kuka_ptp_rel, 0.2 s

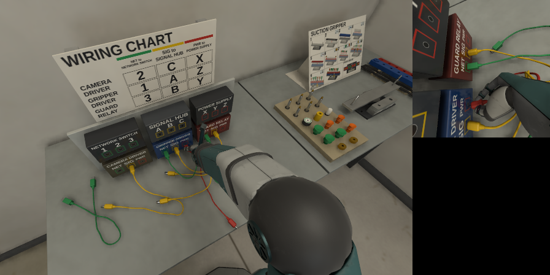R joints -84 39 101 5 128, 107 659 49, -40 80 -44, 62 -12 -77, 0, tips 9 40 123, 20 58 125, 7 45 63. Torso joints 598. Base. Head 63 53. Camera -26 239 692, 28 54 -80, 89 -45 0

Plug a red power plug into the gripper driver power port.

SET_thumb({thumb_x -1.3, thumb_y -4.7, thumb_z 3.0})
SET_index({index_x -1.3, index_y 5.5, index_z 3.8})
SET_middle({middle_x 0.0, middle_y 0.0, middle_z -0.9})
